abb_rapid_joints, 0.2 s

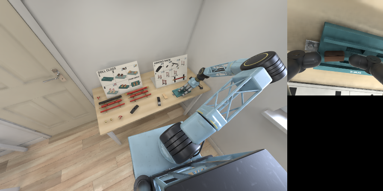R joints 74 62 36 93 -28 37 -144, 581 -492 22, 18 18 -97, -40 91 10, 43, tips 0 -34 158, 30 125 157, 0 32 160, -30 125 157. Torso joints 505. Base. Camera 10 183 907, 56 -16 -81, -27 -96 0
MoveAbsJ [73.5,61.9,35.9,92.6,-27.9,36.7,-143.5], vmax, fine, tool0;
g_MoveTo 43.4;
Set_thumb [0.0,-34.4,157.5];
Set_index [30.3,124.5,157.1];
Set_middle [0.0,32.4,160.0];
Set_ring [-30.3,124.9,156.8];
Set_torso [505.0];
Set_base [0.0,0.0,0.0];

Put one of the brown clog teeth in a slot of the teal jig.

MoveAbsJ [73.4,62.1,35.8,92.4,-27.9,36.7,-143.5], vmax, fine, tool0;
Set_thumb [0.0,-34.4,157.4];
Set_index [30.3,123.9,156.8];
Set_middle [0.0,32.2,160.3];
Set_ring [-30.3,123.9,156.8];
